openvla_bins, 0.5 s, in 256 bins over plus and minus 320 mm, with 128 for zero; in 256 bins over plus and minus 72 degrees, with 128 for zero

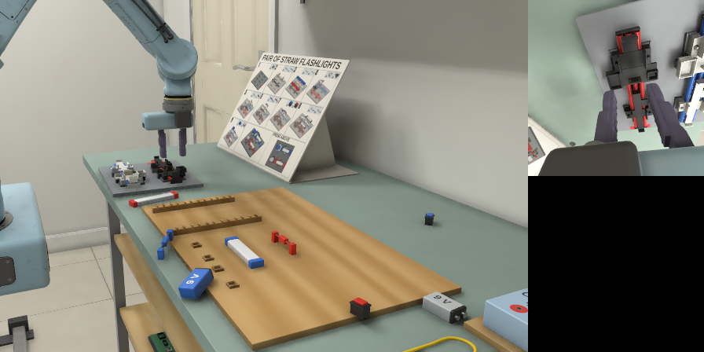R -187 -57 1182, -1 96 27, -91 10 -40, 32. Base. Camera 333, 0 -96 -27

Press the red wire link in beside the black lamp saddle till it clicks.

156 141 82 129 126 127 82 128 128 128
